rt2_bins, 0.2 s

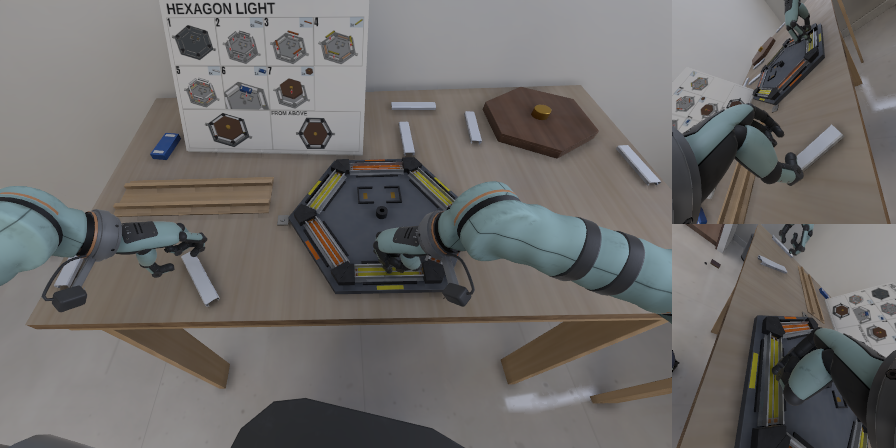R 401 -6 28, 0 0 -100, 30 95 0, 0, tips 18 37 67, 15 40 104, 5 37 62. L 330 319 60, 4 -4 -100, -75 66 -5, 16, tips 14 -19 91, 14 -59 91, 6 -37 62. Base. Head 12 46. Camera 142 18 495, 57 14 -81, 21 -98 -3

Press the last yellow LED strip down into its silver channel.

0 128 128 126 128 128 128 255 128 128 128 128 128 128 128 128 128 128 128 128 128 128 128 203 128 128 128 128 128 128 128 128 128 128 128 128 128 128
